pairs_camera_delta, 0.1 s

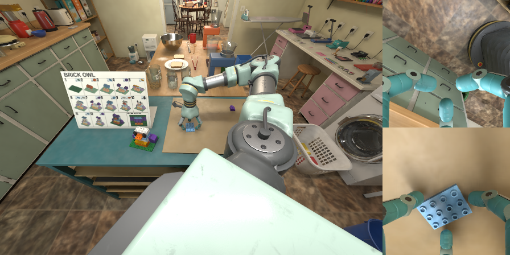R -7 -15 721, 0 64 77, 83 -43 37, 65, tips 0 -40 146, 35 20 146, -35 20 147. L -523 388 118, 0 64 76, 41 -70 59, 27, tips 0 22 133, 18 -11 133, -18 -10 133. Base. Head -54 50. Camera 1433, 0 -64 -77

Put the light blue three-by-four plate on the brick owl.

R: position x=-1 y=+3 z=+3 grip=+1 thumb thumb_x=+0 thumb_y=+0 thumb_z=+0 index index_x=+0 index_y=+0 index_z=+0 middle middle_x=+0 middle_y=+0 middle_z=+0 | L: position x=+0 y=+0 z=+0 grip=-1 thumb thumb_x=+0 thumb_y=+0 thumb_z=+0 index index_x=+0 index_y=+1 index_z=+0 middle middle_x=+0 middle_y=+0 middle_z=+0 | base forward=+0 left=+0 turn_left=+0.0
